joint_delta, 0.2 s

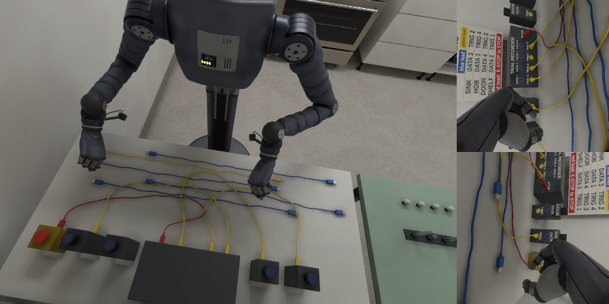R joints -24 31 18 127 29 -56 -49, 426 -405 114, 41 -53 -75, 75 66 -6, 9, tips 15 30 124, 15 64 126, 7 43 74, -10 40 66, -21 39 59. L joints -6 40 -28 135 -5 -68 -6, 429 229 114, 43 48 -77, -75 67 0, 10, tips 15 -29 124, 15 -64 126, 7 -43 74, -10 -40 66, -21 -40 59. Torso joints 816. Base. Camera 698 86 850, -49 -1 -87, -14 99 7

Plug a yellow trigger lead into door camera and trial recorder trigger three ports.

R475429521525410489545501t500500500i500500500m500500500r500500499l500500500 L446466508515405454550499t500499500i500500500m500500500r500500500l500500500 B500500500
